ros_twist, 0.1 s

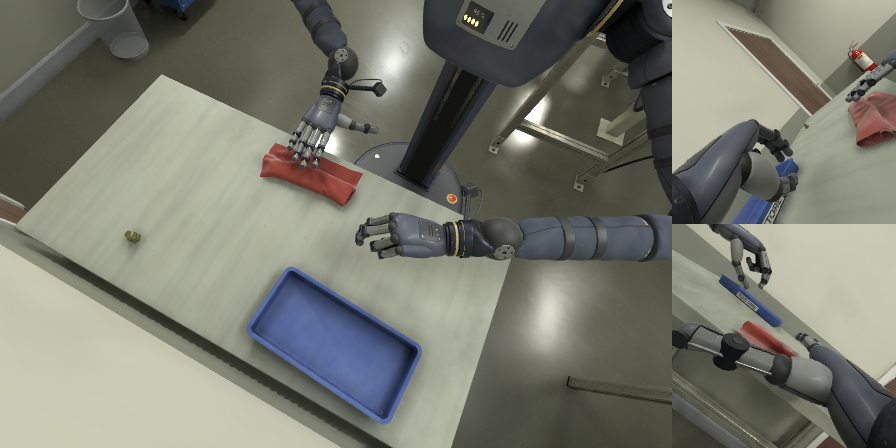R 393 -195 861, 53 13 -84, 82 20 54, 96, tips 122 1 32, 27 143 97, 4 153 101, -18 146 97, -40 123 85. L 548 19 961, 41 -55 -73, -29 68 -67, 24, tips 16 -26 124, 24 -65 126, 6 -64 125, -10 -40 66, -21 -39 59. Camera 756 48 1536, -33 -16 -93, -54 84 5

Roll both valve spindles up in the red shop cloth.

right_twist: {linear: {x: 0.041, y: -0.051, z: 0.050}, angular: {x: -0.07, y: 0.28, z: 0.05}}
right_gripper: {position: 0.096}
right_thumb: {thumb_x: 0.000, thumb_y: 0.000, thumb_z: 0.000}
right_index: {index_x: 0.000, index_y: 0.000, index_z: 0.000}
right_middle: {middle_x: 0.000, middle_y: 0.000, middle_z: 0.000}
right_ring: {ring_x: 0.000, ring_y: 0.000, ring_z: 0.000}
right_little: {little_x: 0.000, little_y: 0.000, little_z: 0.000}
left_twist: {linear: {x: -0.058, y: -0.020, z: 0.007}, angular: {x: 0.33, y: 0.22, z: 0.45}}
left_gripper: {position: 0.015}
left_thumb: {thumb_x: -0.005, thumb_y: -0.011, thumb_z: 0.000}
left_index: {index_x: 0.000, index_y: 0.021, index_z: 0.000}
left_middle: {middle_x: 0.000, middle_y: 0.016, middle_z: 0.000}
left_ring: {ring_x: 0.000, ring_y: 0.000, ring_z: 0.000}
left_little: {little_x: 0.000, little_y: 0.000, little_z: 0.000}
